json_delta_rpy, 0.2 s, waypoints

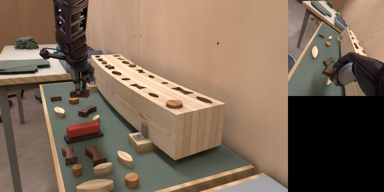R 271 -231 883, 0 0 -100, 75 66 0, 11, tips 13 27 104, 19 51 105, 4 51 105, -8 35 47, -18 35 43. Base. Camera -178 -921 1126, 70 64 -31, 68 -73 1

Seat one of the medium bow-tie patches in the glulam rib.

{"arm": {"position": {"x": 17.9, "y": -27.2, "z": 26.9}, "rotation": {"roll": 0.1, "pitch": 0.0, "yaw": -9.5}, "grip": 0.00, "thumb": {"thumb_x": 2.5, "thumb_y": 23.5, "thumb_z": -10.0}, "index": {"index_x": -1.3, "index_y": -11.2, "index_z": -4.3}, "middle": {"middle_x": -0.1, "middle_y": -10.2, "middle_z": -4.6}, "ring": {"ring_x": -0.5, "ring_y": 0.8, "ring_z": -0.3}, "little": {"little_x": 0.5, "little_y": -0.6, "little_z": 0.5}}, "base": {"forward": -0.1, "left": 0.2, "turn_left": 0.0}}
